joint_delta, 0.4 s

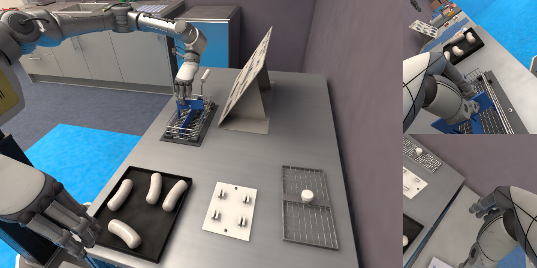R joints 60 64 -35 115 -118 92 -126, 585 -219 258, 0 0 -100, 100 0 0, 104, tips 9 -10 133, 25 112 135, 7 113 135, -11 113 131. L joints 36 78 -38 95 127 -73 -73, 537 404 93, -4 -15 -99, -3 99 -15, 0, tips 17 -44 133, 24 -57 136, 7 -57 135, -12 -47 60. Torso joints 749. Base. Camera 873 -338 583, -27 73 -63, 95 29 -7

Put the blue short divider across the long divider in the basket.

L501498499502498502503501t506475489i498518492m499512494r500500500 B500500500
